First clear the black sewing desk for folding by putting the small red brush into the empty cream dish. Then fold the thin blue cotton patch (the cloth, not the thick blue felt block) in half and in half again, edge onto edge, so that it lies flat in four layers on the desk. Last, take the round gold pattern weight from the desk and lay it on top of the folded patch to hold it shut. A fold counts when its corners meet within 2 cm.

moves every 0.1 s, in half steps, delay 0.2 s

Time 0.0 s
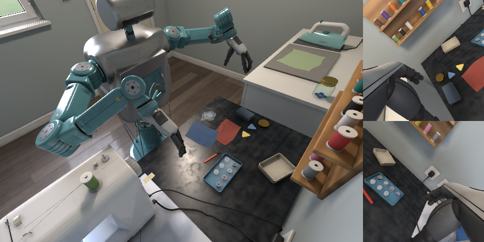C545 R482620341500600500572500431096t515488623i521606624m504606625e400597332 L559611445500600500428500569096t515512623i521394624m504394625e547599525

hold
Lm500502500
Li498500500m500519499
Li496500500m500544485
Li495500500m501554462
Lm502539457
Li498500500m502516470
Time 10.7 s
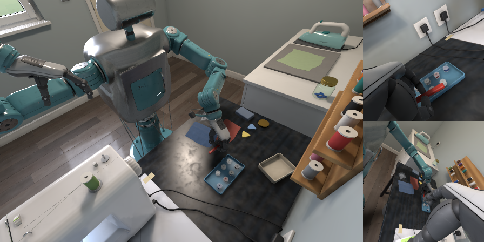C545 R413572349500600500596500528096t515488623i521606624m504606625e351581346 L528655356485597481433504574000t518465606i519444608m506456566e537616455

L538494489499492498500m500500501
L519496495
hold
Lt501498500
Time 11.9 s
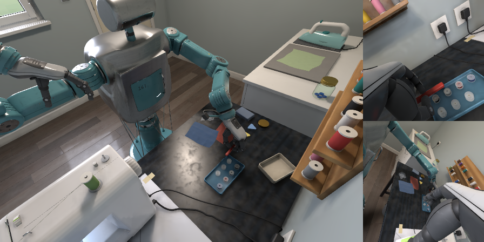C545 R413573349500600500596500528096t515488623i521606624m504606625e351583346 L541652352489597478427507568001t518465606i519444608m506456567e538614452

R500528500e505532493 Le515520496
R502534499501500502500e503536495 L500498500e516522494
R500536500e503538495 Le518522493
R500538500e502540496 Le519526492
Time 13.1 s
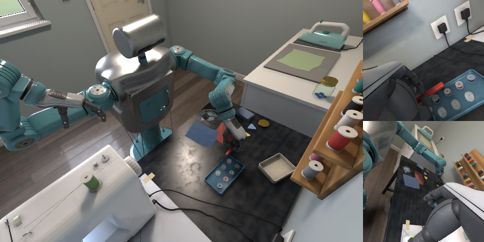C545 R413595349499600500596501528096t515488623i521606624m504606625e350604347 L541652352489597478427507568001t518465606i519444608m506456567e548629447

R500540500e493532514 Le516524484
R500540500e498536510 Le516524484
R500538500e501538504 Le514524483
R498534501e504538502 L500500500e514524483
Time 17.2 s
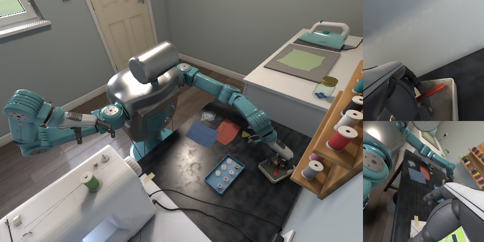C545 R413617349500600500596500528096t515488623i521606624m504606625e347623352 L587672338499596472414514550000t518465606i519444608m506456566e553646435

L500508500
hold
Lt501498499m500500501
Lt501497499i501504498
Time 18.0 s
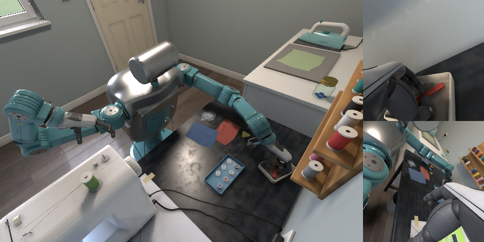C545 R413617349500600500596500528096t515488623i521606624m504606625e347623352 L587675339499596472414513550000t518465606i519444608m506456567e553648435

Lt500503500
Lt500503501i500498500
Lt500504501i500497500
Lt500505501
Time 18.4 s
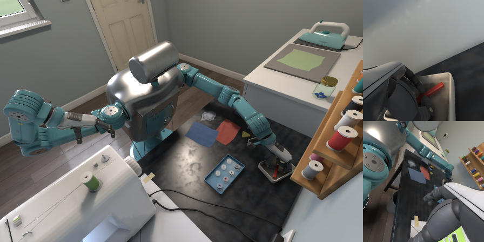C545 R413617349500600500596500528096t515488623i521606624m504606625e347623352 L587675338499596472414513550002t518466605i518442608m506456566e553648435

hold
Lt499504501
hold
hold
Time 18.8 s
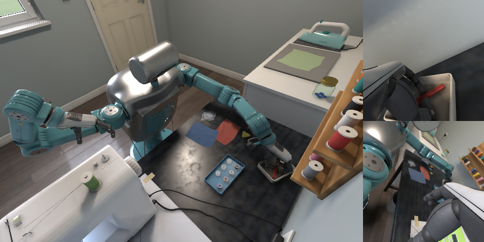C545 R413617349500600500596500528096t515488623i521606624m504606625e347623352 L587675338499596472414514550007t518470605i518439608m506456566e553648435

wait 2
L500502500t499501501
L500490500
L500476500
L500462497t500499501i499498500m500500502
L499454498503502500500t501497500m500500505
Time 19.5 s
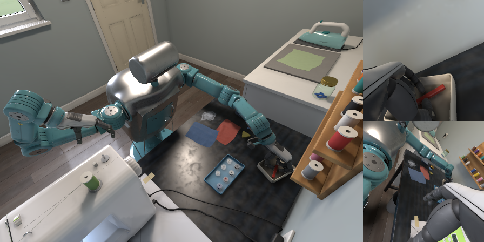C545 R413617349500600500596500528096t515488623i521606624m504606625e347623352 L587674339499596473414513550009t517472606i518439608m506456566e553647435

L497440503507502499500m500500506
L489426506512502498500m500500505e494444487
L464436525514502499500i500500499
L439458545516504500500m500500502
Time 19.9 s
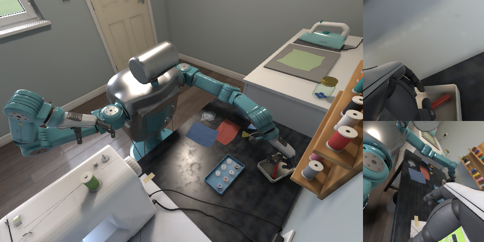C545 R413617349500600500596500528096t515488623i521606624m504606625e347623352 L587665339499597475415512551008t518470606i518437608m506456570e552641433

L425480560516504500500
L417490563516504500500m500500501
L415496563516502500500e517504527
L417498563516502500500
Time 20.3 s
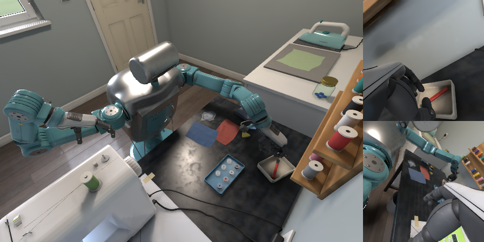C545 R413617349500600500596500528096t515488623i521606624m504606625e347623352 L576655347499599485416508554007t518469606i518437608m506457573e555637436

L422498559516502500500e509494514
L431498552514502501500e509480514
L449498539511502501500e509470514
L466500525e506472511
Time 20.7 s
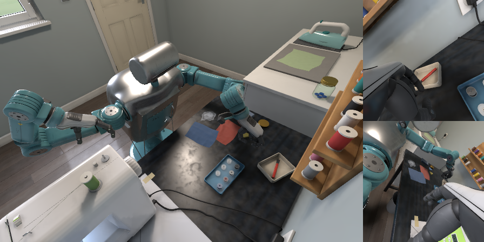C545 R413617349500600500596500528096t515488623i521606624m504606625e347623352 L558654360500600494417503556007t518469606i518437608m507457574e558637440

L482502513e502484506
hold
hold
hold
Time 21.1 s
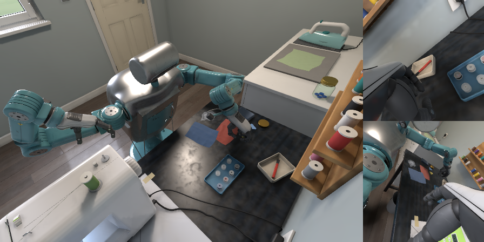C545 R413617349500600500596500528096t515488623i521606624m504606625e347623352 L550654367500600499418501557007t518469606i518437608m507457574e560632443

hold
Lt500503504i499496506
Lt500514514i497483515
Lt501526518i497468516
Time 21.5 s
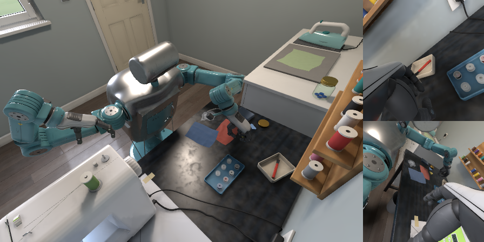C545 R413617349500600500596500528096t515488623i521606624m504606625e347623352 L550654367500600499418500557007t518469606i518437608m507457574e560632443

Lt498535512i499465508
Lt498529503
Lt497516498i501491498
Lt499506498
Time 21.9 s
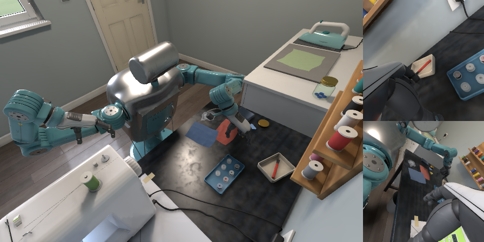C545 R413617349500600500596500528096t515488623i521606624m504606625e347623352 L550654367500600499418500557059t517502625i514399625m506457574e559632443

hold
hold
hold
R500498500
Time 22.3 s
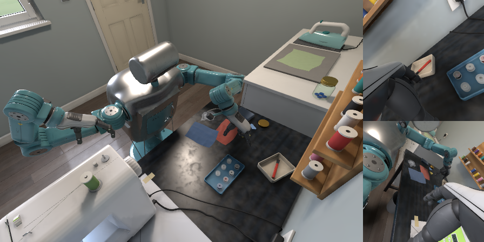C545 R413617349500600500596500528096t515488623i521606624m504606625e347623352 L550654367500600499418500557069t516512623i515399625m506457574e559632443

R498494501e498494501 L500502500e498496501
R498488501499500498500e498490501 Le497492505
R498484501e497486500 Le495490507
R500482500e499482498 Le494490508
R500478500e500478497 Le494490508
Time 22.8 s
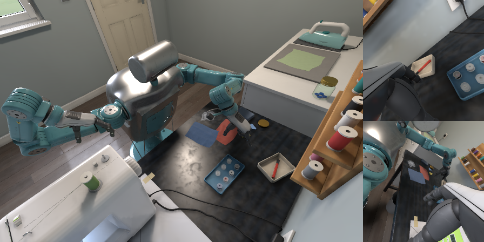C545 R412615349500600499596500528096t515488623i521606624m504606625e347622352 L550653367500600499418500557069t516512623i515399625m506457574e559631443

R498472501e499474496 Le492486509
R498470501e499472496 Le490484510
R500468500e499468496 L500502500e489482512
R500466500e499466496 Le487482513
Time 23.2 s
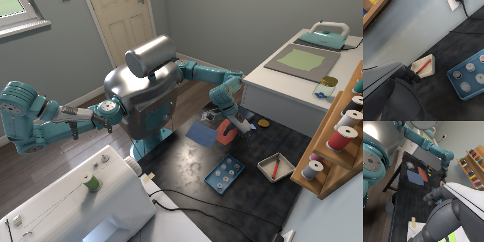C545 R412610350500600500596500528096t515488623i521606624m504606625e347618352 L550654367500600499418500557069t516512623i515399625m506457574e558629445

R500462500e501464494 Le486478511
R500458500e502464493 Le485476513
R501458502e504462492 Le485476513
R500456500e508466488 Le483476511
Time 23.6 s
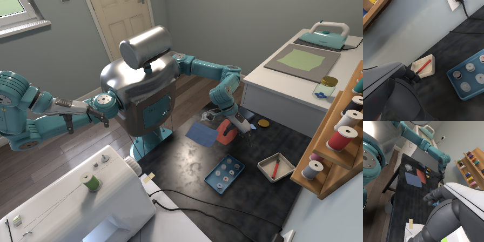C545 R412602350500600500596500528096t515488623i521606624m504606625e347610350 L550654367500600500418500557069t516512623i515399625m506457574e555624448

R500454500e522476474 Le483476511
R502454499e547490450 Le483474511
R502454499e553488454 Le482474510
R500454500e532472476 Le482474510
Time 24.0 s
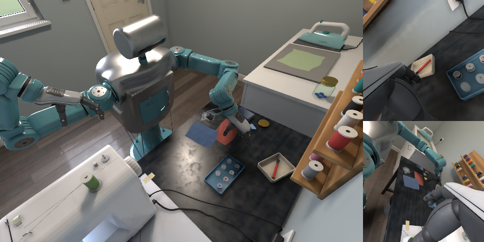C545 R412593350500600500596500528096t515488623i521606624m504606625e350603347 L550654367500600500418500557069t516512623i515399625m506457574e552619450

R500454500e518464490 L500500500500500500500e481474508
R500456500e513462494 Le481474508
R502456499e510462497 Le481474508
R500458500e506460501 L500500500e481474508
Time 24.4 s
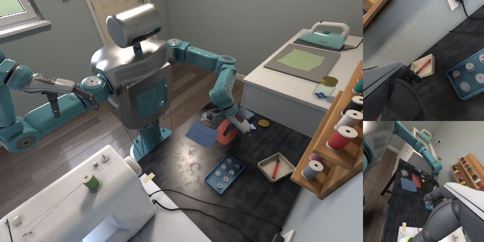C545 R412583350500600499596500528096t515488623i521606624m504606625e357598340 L550654367500600500418500557069t516512623i515399625m506457574e548613452

R500458500e501460504 Le481472508
R502462499e497460505 Le479472507
R502464499e494460508 L501500502e479472507
R501466502e492462509 Le480474504
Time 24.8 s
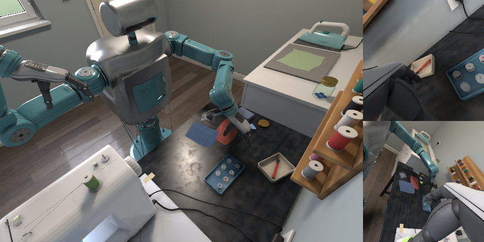C545 R412574350500600500596500528096t515488623i521606624m504606625e359590340 L550654366500600500418500557069t516512623i515399625m506457574e543607453

R501470502e497468505 L498498501e481478503
R502474499e500474503 Le486482501
R500476497e501478502 Le488484502
R500480500e501480502
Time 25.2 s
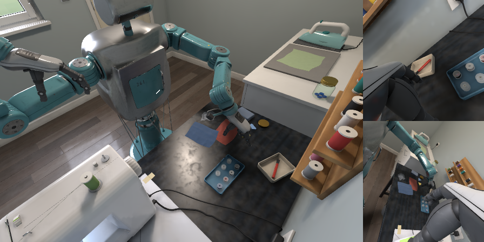C545 R412567350500600499596500528096t515488623i521606624m504606625e358582342 L550654367500600500418500557069t516512623i515399625m506457574e539602454

R500484500e503486500 L499496498
R502488499e503486500
R502492499e498492501 L500498500
R500496500
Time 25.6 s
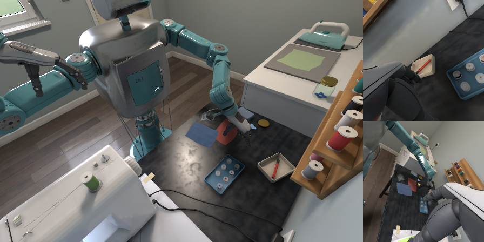C545 R413563349500600499596500528096t515488623i521606624m504606625e358578342 L550654367500600500418500557069t516512623i515399625m506457574e537599454

hold
hold
hold
hold
